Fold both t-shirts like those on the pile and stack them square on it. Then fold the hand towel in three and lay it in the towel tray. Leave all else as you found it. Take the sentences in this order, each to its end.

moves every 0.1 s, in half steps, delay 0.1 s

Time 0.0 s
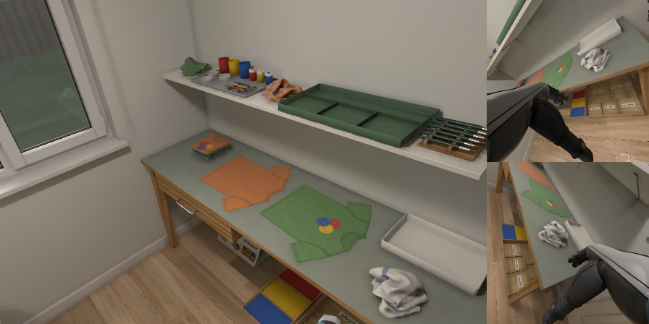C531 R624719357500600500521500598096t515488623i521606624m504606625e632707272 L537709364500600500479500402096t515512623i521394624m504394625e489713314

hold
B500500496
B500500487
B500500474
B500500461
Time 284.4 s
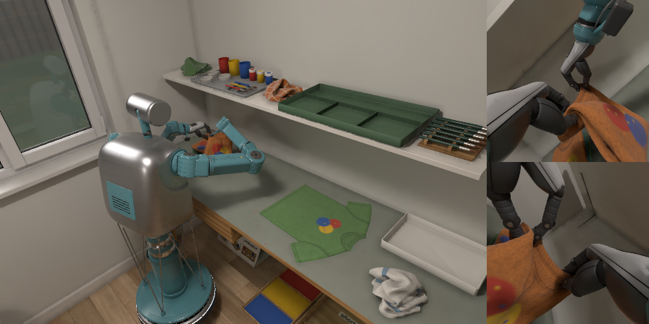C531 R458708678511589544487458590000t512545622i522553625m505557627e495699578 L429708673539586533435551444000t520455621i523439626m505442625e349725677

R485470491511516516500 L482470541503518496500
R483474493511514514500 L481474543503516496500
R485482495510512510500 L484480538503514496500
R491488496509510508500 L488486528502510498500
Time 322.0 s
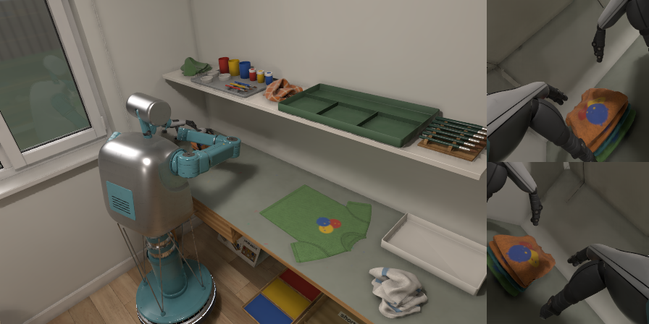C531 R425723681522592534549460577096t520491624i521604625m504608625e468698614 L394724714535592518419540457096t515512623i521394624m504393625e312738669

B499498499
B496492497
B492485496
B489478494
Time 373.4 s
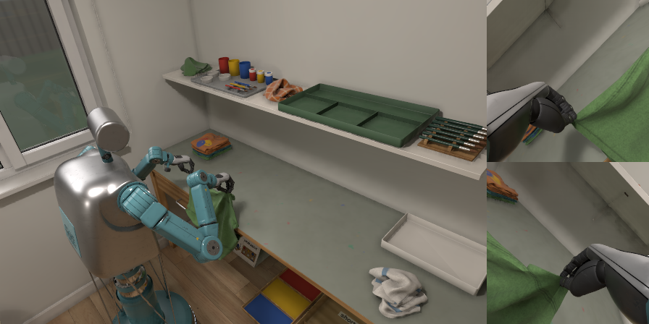C531 R462723556519596520566472570000t516545622i521557625m503552623e447728473 L409731612519597515423524440000t513450621i522450623m505444625e326734608

hold
hold
hold
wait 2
R503516496498500502500 L503522496500500502500
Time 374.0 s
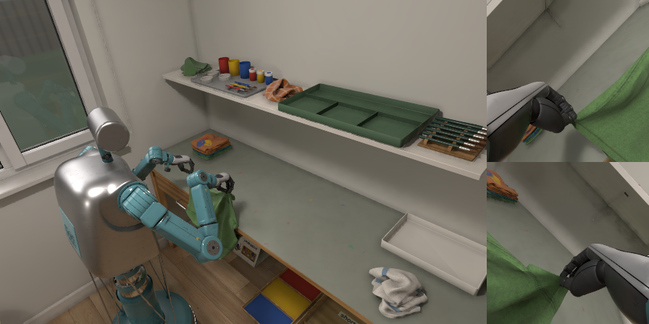C531 R462723556519596520566472570000t516545622i521557625m503552623e447728473 L409731612519597515423524440000t513450621i522450623m505444625e326734608

R507536493495500503500 L505542493497500504500
R510546492495500503500e490504467 L507550493495500503500
R510546492495500503500e492502468 L509546494497500504500
R508548491495500505500 L509548494497500506500
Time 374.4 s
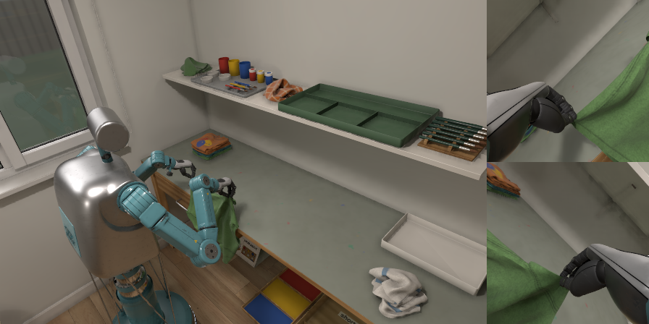C531 R464730555517597518566475571000t516545622i521557625m503553623e445729469 L410739611517598513423521440000t513450621i522450623m505444625e324736606

R507544493495500505500 L509544496497500506500
R505528497 L505528497
hold
hold
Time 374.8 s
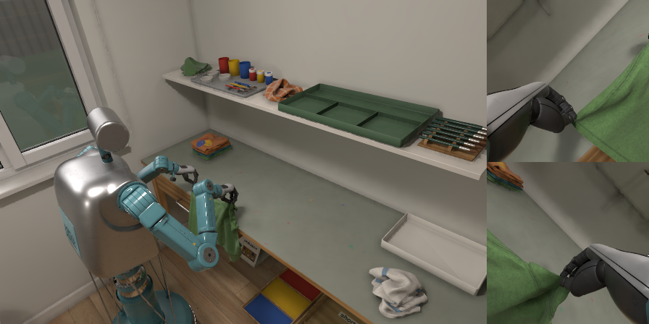C531 R465737554515598515567479571000t516545622i521557625m503553623e443730464 L412746610513598511422517440000t513450621i522450623m505444625e323738603

hold
hold
hold
hold
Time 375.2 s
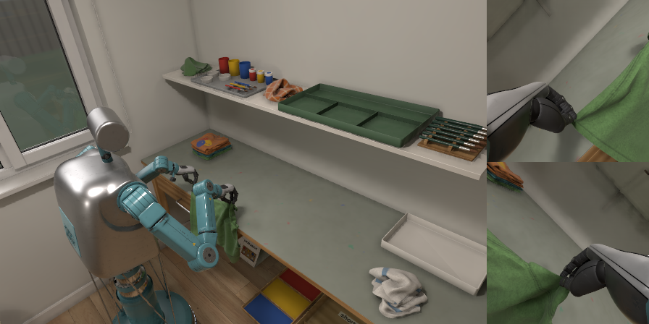C531 R465737554515598515567479571000t516545622i521557625m503553623e443730464 L412746610514598511422518440000t513450621i522450623m505444625e323738603

B499500500
B497500500
B495500500
B493500500
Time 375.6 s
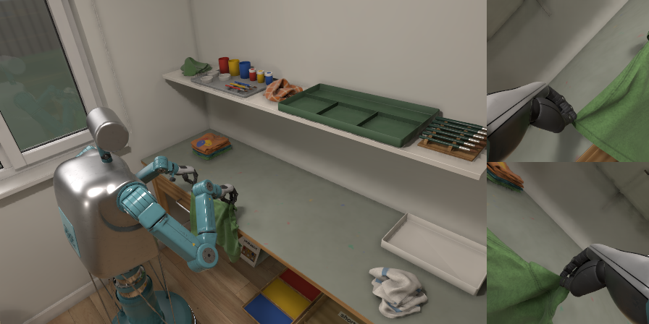C531 R464737554515598515567479571000t516545622i521557625m503553623e443730464 L411746610514598511422518440000t513450621i522450623m505444625e322738603

B492500500
B491500500
B489500500
B487500500
